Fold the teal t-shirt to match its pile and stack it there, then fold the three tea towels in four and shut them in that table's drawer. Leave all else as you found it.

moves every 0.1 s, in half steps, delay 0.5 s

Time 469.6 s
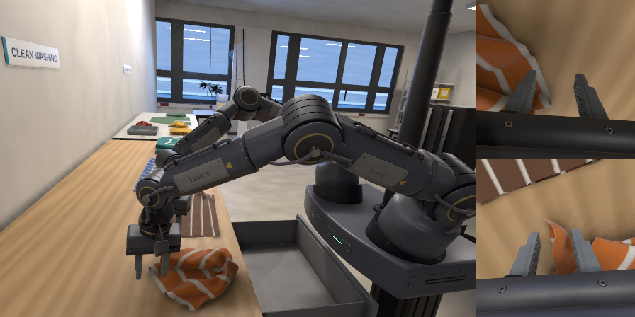C517 R456613430500600500599500488036e509512471 L457609380488599510405492468044e531513357

R502500499500538500500 L498502504501498502500
R502500499500538500500 L497502507501498502500
R502500499500538500500 L497504507
R502500496500540500500 L497504507501496502500
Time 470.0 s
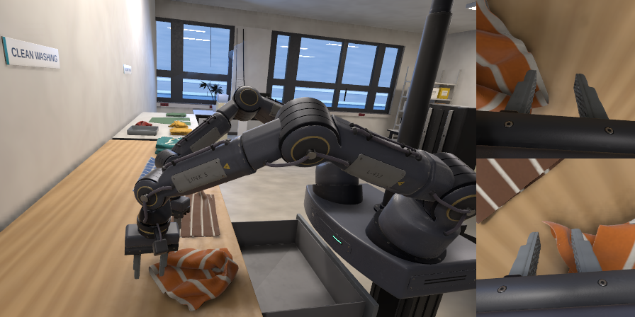C517 R456614429500600500592500461036e509512470 L455609381488599510406492467044e530514358

R502500496498538501500 L498504504
R503500498500528500500 L499502503
R503500501500520500500 L499500503502500499500
hold
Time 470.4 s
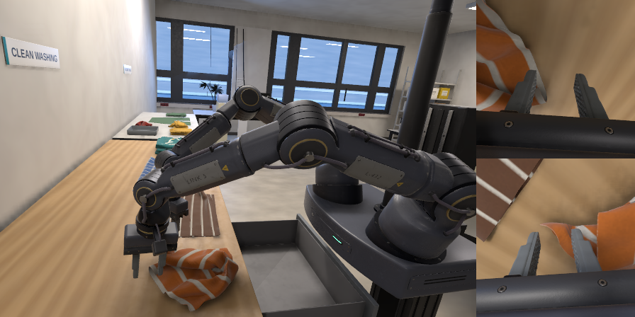C517 R456614429500600500578500437036e509512468 L454610382487599511407492465044e530515359

L502498499
hold
hold
R494498502500506500504
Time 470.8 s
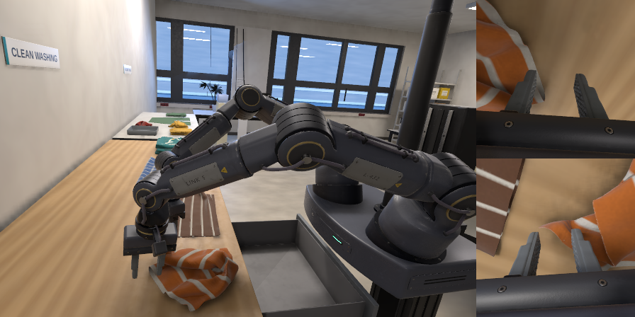C517 R456614428500600500558500419036e509511466 L453611383487598511407492463044e529517360

R484498501500512500500
R475500502500518500500
R472500501501522502500
R476500503501526502500
R481502503500524500500
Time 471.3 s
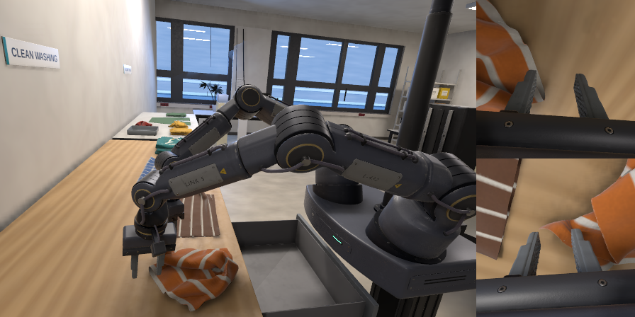C517 R456614428500600500556500417036e509511465 L453611383487598512407492463044e529517359

R488508503500516500500
R493516504500508500505
R501520502
R507520503
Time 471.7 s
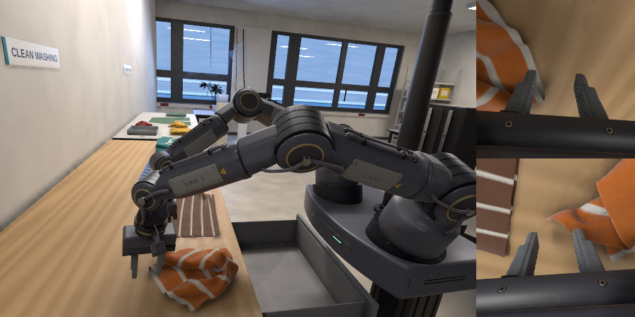C517 R451615429500600500546500411040e509514464 L453611383487598512407492463044e529517359

R517518504500500500496
R523516507
R525514505
R525514505
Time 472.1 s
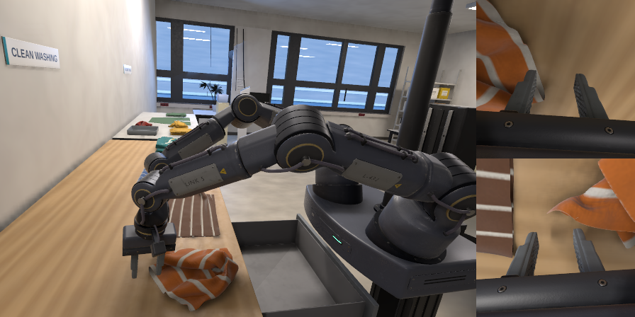C517 R448617429500600500534500406040e508518462 L453611383487598512407492463044e529517359

R525514505
R524514504
R518512503
R511508502
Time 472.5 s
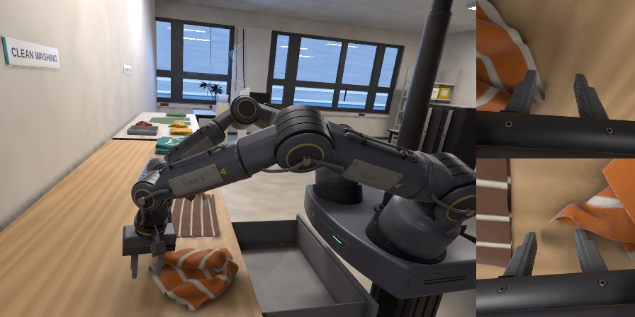C517 R451621430500600500534500406041e507518463 L453611383487598512407492463044e529517359

R506504501
hold
hold
hold
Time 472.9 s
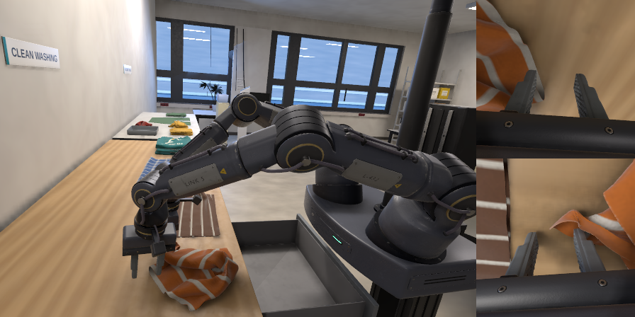C517 R455624431500600500534500406041e508517464 L453611383487598512407492463044e529517359

R506498501501504502500
R506496501501510502500
R506496501500522500500
R507496500500532500500
R510496501500538500500
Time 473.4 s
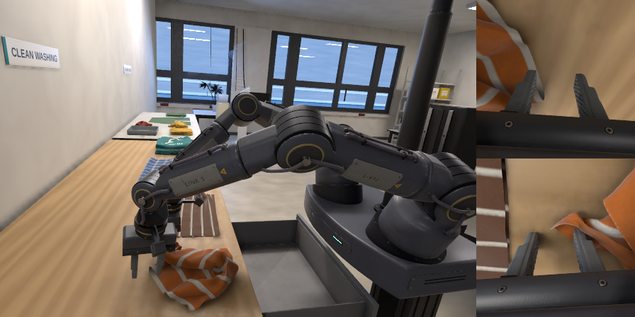C517 R456625431500600500534500406041e508517464 L453611383487598512407492463044e529517359

R512496500500538500500
R512496500500538500500
R512498500500538500500
R512500500500534500500
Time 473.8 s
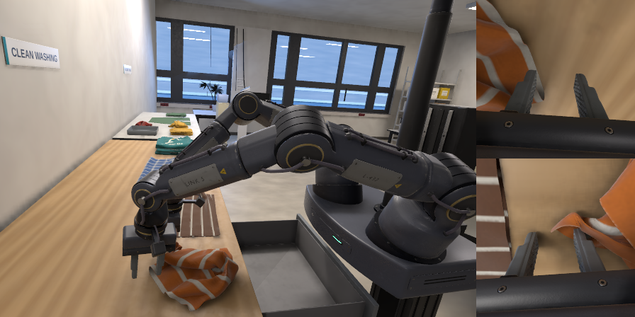C517 R457625432500600500524500403041e508516464 L453611383487598512407492463044e529517359

R510500501500530500500
R509504499500522500500
R506506498500514500500
R504506500
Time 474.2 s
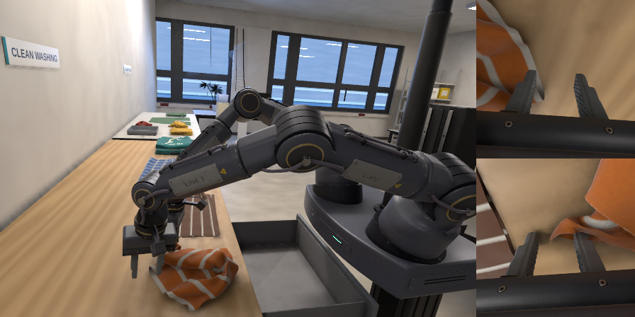C517 R459624432500600500496500400041e509513462 L453611383487598512407492463044e529517359

hold
hold
R503504498500500500496
R502506496500500500492
